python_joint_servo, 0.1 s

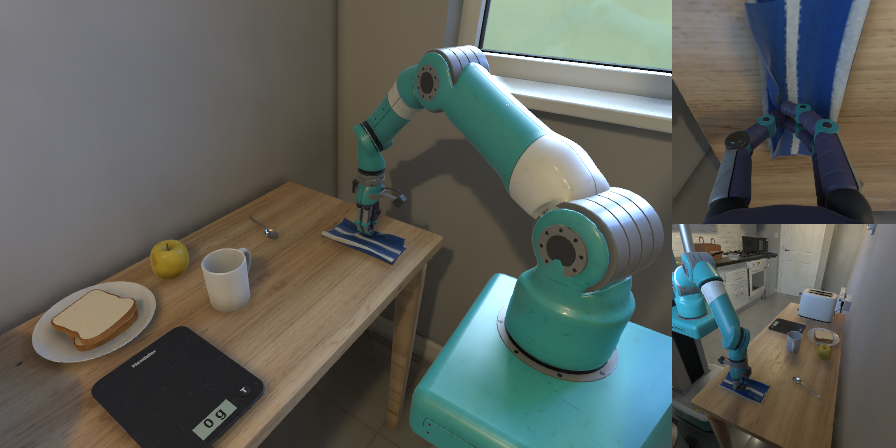R joints 26 60 75 -14 53 -131, 493 -213 27, 0 0 -100, -2 100 0, 0, tips 0 -6 122, 10 3 123, -10 3 124. Torso joints 532. Camera 58 492 564, 51 -67 -54, -80 -60 0
arm.servo_j([0.458, 1.045, 1.302, -0.245, 0.929, -2.291])
arm.gripper.move(0.000)
arm.move_thumb(0.000, -0.006, 0.122)
arm.move_index(0.010, 0.003, 0.123)
arm.move_middle(-0.010, 0.003, 0.124)
torso.move(0.532)

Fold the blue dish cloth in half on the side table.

arm.servo_j([0.457, 1.044, 1.303, -0.245, 0.928, -2.289])
arm.move_thumb(0.000, 0.003, 0.118)
arm.move_index(0.010, -0.005, 0.120)
arm.move_middle(-0.010, -0.005, 0.120)
